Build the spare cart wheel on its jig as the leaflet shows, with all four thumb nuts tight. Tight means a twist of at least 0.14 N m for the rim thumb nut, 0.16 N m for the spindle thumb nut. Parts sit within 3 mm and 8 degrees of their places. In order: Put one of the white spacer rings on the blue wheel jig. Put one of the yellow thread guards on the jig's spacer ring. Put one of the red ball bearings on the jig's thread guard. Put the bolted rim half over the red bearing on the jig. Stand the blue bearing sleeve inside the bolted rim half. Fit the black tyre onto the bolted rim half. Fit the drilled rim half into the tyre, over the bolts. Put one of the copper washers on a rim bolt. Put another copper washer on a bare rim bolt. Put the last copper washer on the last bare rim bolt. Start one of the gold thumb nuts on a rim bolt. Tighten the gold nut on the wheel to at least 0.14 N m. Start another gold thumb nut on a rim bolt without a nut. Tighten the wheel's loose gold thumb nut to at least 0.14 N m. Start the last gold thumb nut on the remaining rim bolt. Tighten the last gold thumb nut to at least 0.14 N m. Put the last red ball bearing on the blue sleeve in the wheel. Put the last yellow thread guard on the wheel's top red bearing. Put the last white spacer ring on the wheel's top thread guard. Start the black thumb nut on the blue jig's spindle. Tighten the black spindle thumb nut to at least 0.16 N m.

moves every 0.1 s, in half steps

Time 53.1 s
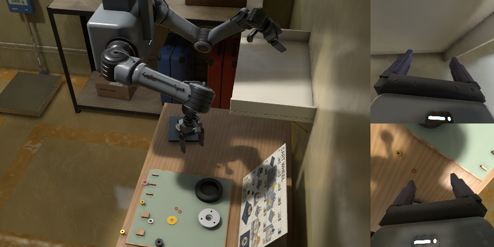C544 R506846567504597475414491451087e511735524 L612755649565571526496469595094e524771681

R518508394488516496500
R518506394487514495500
R518506394487514495500
R520506395487516495500
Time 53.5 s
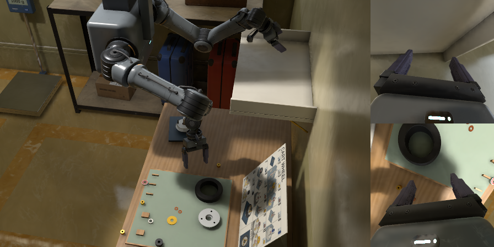C544 R510847540503593465408489463087e505732511 L612755649565571526496469595094e524771681

R520506395487516495500e463504446
R518506394487516495500e460506447
R516506393487516495500e458508451
R518506394487514495500e457512454
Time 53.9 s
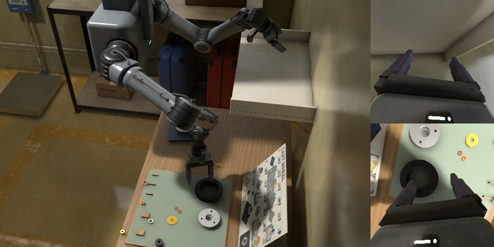C544 R514849516501589455403490477087e497733500 L612755649565571526496469595094e524771681

R517508396487514495500e462510461
R518506394487516495500e462514466
R520506395487516495500
R518506394487516495500e469514477
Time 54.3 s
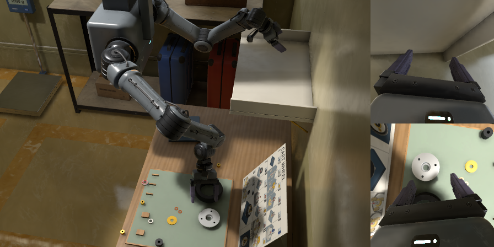C544 R517850495498585447401490488087e488735493 L612755649565571526496469595094e524771681

R517506396488516493500e470516479
R515506395488516493500
R517504396487514495500e487518495
R519504397487514495500e488522498
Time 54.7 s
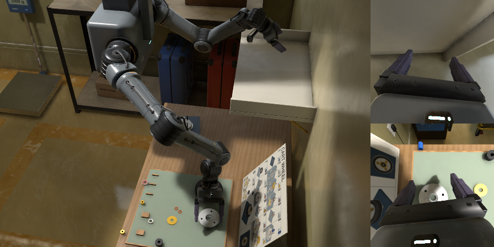C544 R521852469494579439400494502087e483739490 L612755649565571526496469595094e524771681

R517506396487516495500
R517506396488516496500
R518504403489514494500
R516504415489512494500
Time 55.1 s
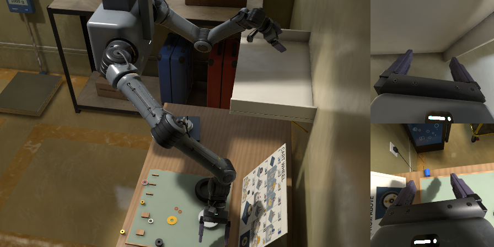C544 R524853446488573433401498515087e484745493 L612755649565571526496469595094e524771681

R511504440493508496500
R509502466495504497500
R506502485
hold
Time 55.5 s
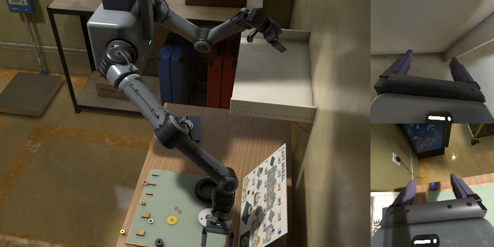C544 R525853436487571430402500519087e486749496 L612755649565571526496469595094e524771681

hold
hold
R500512500500500500460
R501526498500500500460
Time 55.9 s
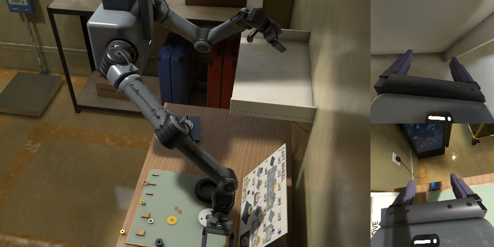C544 R525855436487571430402500519087e486750497 L612755648565571526496469595094e524771681

R503536499500500500460
R504536497
R503530499
R501524498500500500460
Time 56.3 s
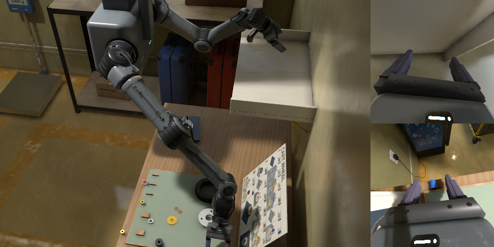C544 R526863436486571430402500519055e488758504 L612755649565571526496469595094e524771681

R500520500500500500471
R500516500
R500508500
hold
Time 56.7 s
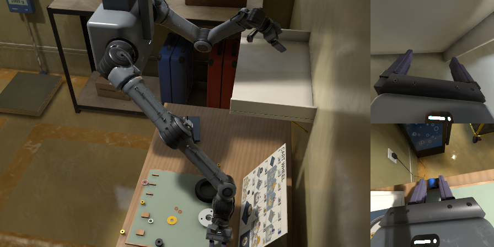C544 R526865436486571431402500519033e489763509 L612755649565571526496469595094e524771681

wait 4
R500500500500500500475
hold
hold
hold
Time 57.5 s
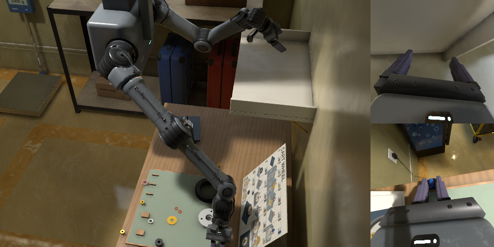C544 R526865436486571430402500519017e489763509 L612755649565571526496469595094e524771681

hold
hold
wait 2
R500492500
R502478501
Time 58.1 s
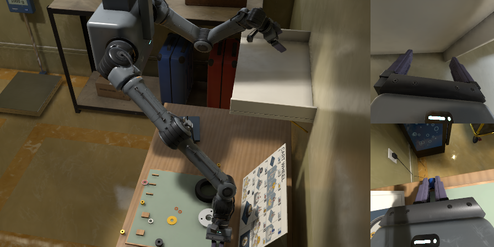C544 R526865436487571430402500519017e489762508 L612755649565571526496469595094e524771681

R501464503507498499500
R501458514520496501500
R497458528529494502500
R491464543535494503500e465426438
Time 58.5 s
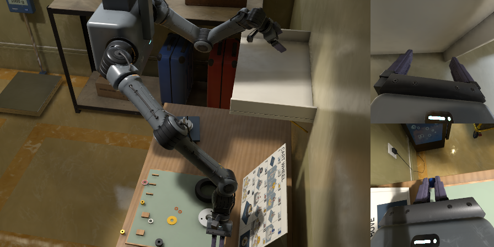C544 R526856439489578439401498516017e484747494 L612755648565571526496469595094e524771681

R481474556538494502500e463440446
R474484566538494502500e455452453
R469492572538492502500
R466498577539492503500
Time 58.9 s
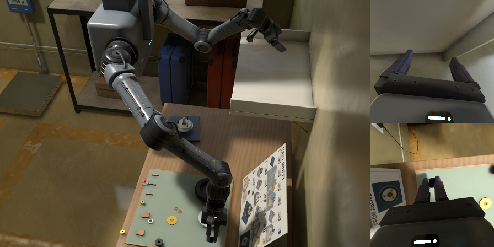C544 R521852453491592462401494509017e475736484 L612755649565571526496469595094e524771681

R463502578539492503500
R461504577538492502500
R464504576538494500500
R463502578539494503500
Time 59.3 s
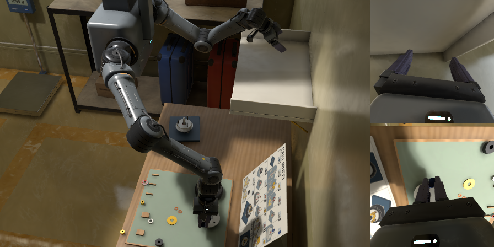C544 R513852470492599489400492501017e465734478 L612755649565571526496469595094e524771681

R463500578539492503500
R463500578538492502500
R462500575538492500500
R461500577538492500500e477498492
